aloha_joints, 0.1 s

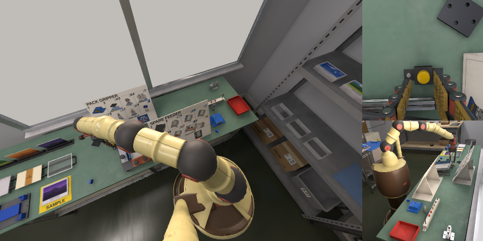R joints -60 41 47 34 0 58 134, 401 651 72, 0 -1 -100, 96 28 0, 35. Torso joints 254. Base. Camera 40 192 945, 47 -7 -88, -13 -99 1
[-1.053, 0.717, 0.818, 0.596, -0.001, 1.010, 2.342, 0.27, 0.254, 0.000, 0.000, 0.000]

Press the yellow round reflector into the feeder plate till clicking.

[-1.052, 0.736, 0.820, 0.592, -0.001, 0.989, 2.341, 0.27, 0.254, 0.000, 0.000, 0.000]
